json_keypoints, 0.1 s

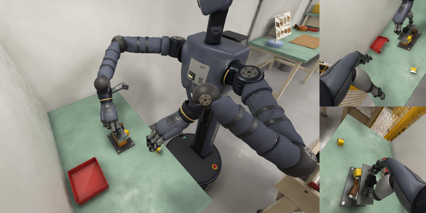R 563 -93 119, 0 0 -100, 31 95 0, 55, tips 15 11 124, 24 81 125, 6 82 125, -10 41 66, -21 39 60. L 473 201 263, 0 0 -100, -91 42 0, 96, tips 15 12 123, 21 -106 124, 4 -106 125, -13 -107 122, -28 -104 102. Base. Camera 688 466 737, -43 -60 -68, -81 59 -1
{"right": {"points": [562.9, -92.6, 239.0, 551.3, -128.8, 119.1, 574.7, -57.4, 118.8], "thumb": [15.1, 11.3, 124.1], "index": [23.6, 81.3, 125.2], "middle": [5.8, 81.6, 125.2], "ring": [-10.0, 40.6, 65.8], "little": [-21.0, 39.2, 59.7]}, "left": {"points": [472.9, 201.4, 382.9, 420.5, 225.3, 262.7, 525.9, 176.6, 263.2], "thumb": [15.1, 12.0, 123.1], "index": [21.1, -105.7, 124.2], "middle": [4.0, -106.2, 125.3], "ring": [-12.5, -106.9, 121.5], "little": [-28.1, -104.4, 102.2]}, "base": [0.0, 0.0, 0.000]}

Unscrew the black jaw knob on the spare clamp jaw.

{"right": {"points": [563.1, -92.2, 239.2, 541.7, -123.6, 119.4, 584.4, -61.9, 119.1], "thumb": [15.0, 11.2, 124.0], "index": [23.8, 81.9, 125.2], "middle": [5.8, 82.2, 125.2], "ring": [-9.9, 40.5, 64.9], "little": [-21.7, 39.3, 59.3]}, "left": {"points": [472.9, 201.6, 382.0, 420.5, 225.5, 261.8, 525.8, 176.8, 262.2]}}
